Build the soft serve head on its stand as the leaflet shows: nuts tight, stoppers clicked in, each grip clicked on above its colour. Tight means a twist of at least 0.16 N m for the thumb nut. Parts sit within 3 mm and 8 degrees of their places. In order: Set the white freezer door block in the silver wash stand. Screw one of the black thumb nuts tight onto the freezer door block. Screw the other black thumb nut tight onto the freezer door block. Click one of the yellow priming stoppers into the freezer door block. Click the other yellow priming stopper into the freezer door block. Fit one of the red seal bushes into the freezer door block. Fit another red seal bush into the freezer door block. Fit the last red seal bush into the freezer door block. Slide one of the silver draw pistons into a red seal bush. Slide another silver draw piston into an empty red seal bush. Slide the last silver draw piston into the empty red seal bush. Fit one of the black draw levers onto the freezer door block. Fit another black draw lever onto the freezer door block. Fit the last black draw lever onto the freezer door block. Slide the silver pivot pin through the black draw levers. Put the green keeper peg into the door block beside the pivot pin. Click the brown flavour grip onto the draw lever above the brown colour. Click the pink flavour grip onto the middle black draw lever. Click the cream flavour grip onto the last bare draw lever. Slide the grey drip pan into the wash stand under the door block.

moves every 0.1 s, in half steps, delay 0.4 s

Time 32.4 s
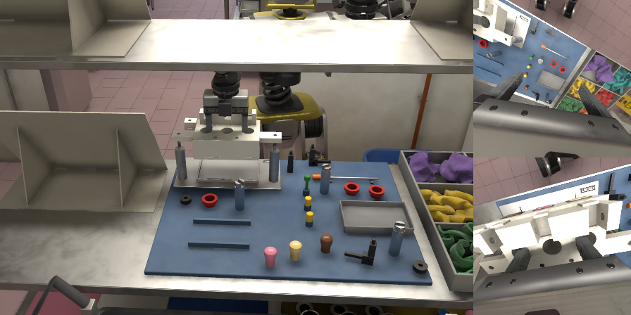C533 R493651514500600500600500494078e429591546 L568603505500600500599500515110e620568550

hold
hold
hold
R500498502
R500502502
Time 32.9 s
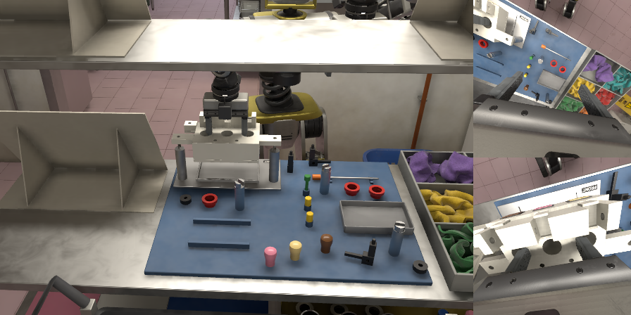C533 R493653514500600500600500494078e429591546 L568603505500600500599500515110e620568551

R502506502
R502506500
R500508500
R500508502
R502506502
R502504502
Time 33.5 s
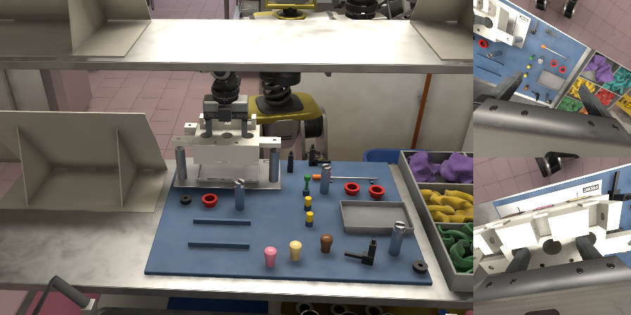C533 R493655514500600500600500494078e429592546 L568602505500600500599500515110e620568550

R500500502
hold
hold
R500502502500500500521
hold
